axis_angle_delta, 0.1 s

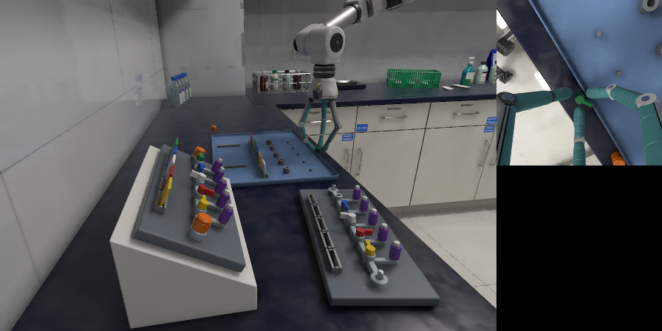R 309 -512 27, 0 0 -100, 18 -98 0, 22, tips 0 -18 199, 15 9 199, -15 9 199. Base. Camera 883 165 326, -41 -83 -38, -89 45 -2

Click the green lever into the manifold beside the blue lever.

position: 0.0 0.0 -0.4; rotation: -0.01 -0.66 -0.76 0.2; gripper: 2.3; thumb: 0.0 0.0 0.0; index: 0.0 0.0 0.0; middle: 0.0 0.0 0.0
base: 0.0 0.0 0.0
